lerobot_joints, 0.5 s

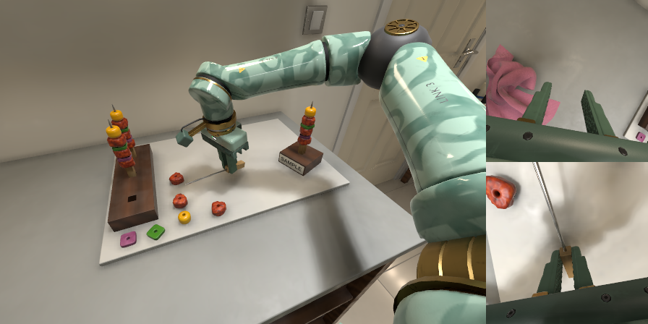R joints 130 44 -120 101 -109 97 -77, 537 -274 62, 3 -14 -99, 99 14 1, 15. L joints 109 50 -58 92 127 -136 -88, 598 325 250, 43 3 -90, 8 -100 1, 44. Torso joints 218. Base. Head -37 39. Camera 189 -52 403, 62 -47 -62, -61 -80 0
{"right_j1.pos": 130.0, "right_j2.pos": 44.1, "right_j3.pos": -120.4, "right_j4.pos": 100.9, "right_j5.pos": -109.5, "right_j6.pos": 97.3, "right_j7.pos": -76.7, "right_grip.pos": 14, "left_j1.pos": 108.5, "left_j2.pos": 49.8, "left_j3.pos": -58.2, "left_j4.pos": 92.3, "left_j5.pos": 126.6, "left_j6.pos": -136.0, "left_j7.pos": -87.8, "left_grip.pos": 40, "t1.pos": 218.4, "forward.pos": 0.0, "left.pos": 0.0, "turn_left.pos": 0.0, "pan.pos": -37.3, "tilt.pos": 38.6}

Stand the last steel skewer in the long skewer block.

{"right_j1.pos": 123.3, "right_j2.pos": 46.4, "right_j3.pos": -107.9, "right_j4.pos": 94.6, "right_j5.pos": -94.7, "right_j6.pos": 91.2, "right_j7.pos": -74.3, "right_grip.pos": 0, "left_j1.pos": 108.6, "left_j2.pos": 49.8, "left_j3.pos": -58.2, "left_j4.pos": 92.3, "left_j5.pos": 126.7, "left_j6.pos": -136.1, "left_j7.pos": -87.8, "left_grip.pos": 40, "t1.pos": 218.4, "forward.pos": 0.0, "left.pos": 0.0, "turn_left.pos": 0.0, "pan.pos": -37.3, "tilt.pos": 38.6}
